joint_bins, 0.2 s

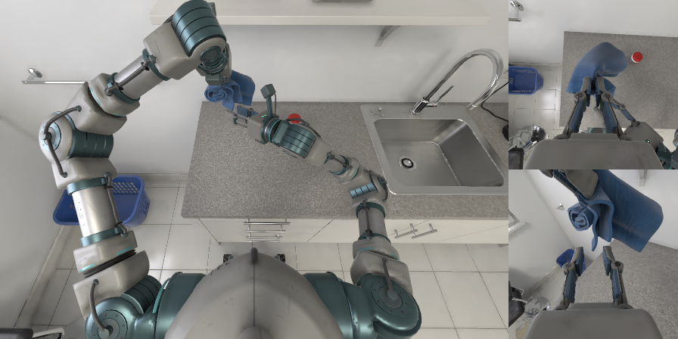R joints 66 24 -47 123 40 -66 49, 509 53 1238, 66 71 -25, 67 -71 -23, 33. L joints 115 25 -72 91 77 -102 63, 555 86 1324, 60 -1 -80, 0 -100 1, 7. Torso joints 389. Base. Head 0 60. Camera 69 0 1675, 50 0 -87, 0 -100 0

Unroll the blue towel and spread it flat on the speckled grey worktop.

128 120 126 120 123 128 133 63 128 128 128 128 128 128 128 11 128 128 128 128 128 128
